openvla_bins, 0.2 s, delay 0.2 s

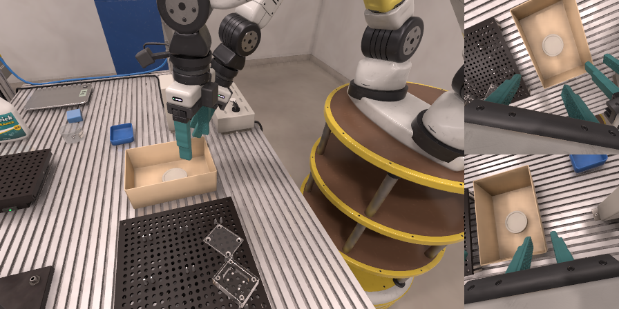R -100 -72 679, -45 77 46, -30 -61 73, 36. L -79 -30 531, -6 74 67, 32 -62 71, 80. Camera 502, 1 -75 -66

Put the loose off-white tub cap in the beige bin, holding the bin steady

130 122 123 128 128 128 83 128 128 128 128 128 128 186
